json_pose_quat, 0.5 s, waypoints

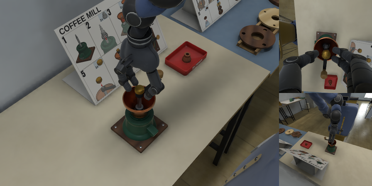R 502 30 212, 0 0 -100, 100 7 0, 40, tips 0 -32 176, 15 31 178, -15 31 178. Camera 103 434 873, 45 -45 -77, -71 -70 0
{"arm": {"position": [0.502, 0.030, 0.212], "rotation": [0.000, -0.680, -0.733, 0.000], "gripper": 0.040, "thumb": [0.000, -0.032, 0.176], "index": [0.015, 0.031, 0.178], "middle": [-0.015, 0.031, 0.178]}}

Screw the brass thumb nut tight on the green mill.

{"arm": {"rotation": [0.001, -0.682, -0.731, 0.000], "gripper": 0.030, "thumb": [0.000, -0.027, 0.176], "index": [0.015, 0.027, 0.178], "middle": [-0.015, 0.025, 0.178]}}
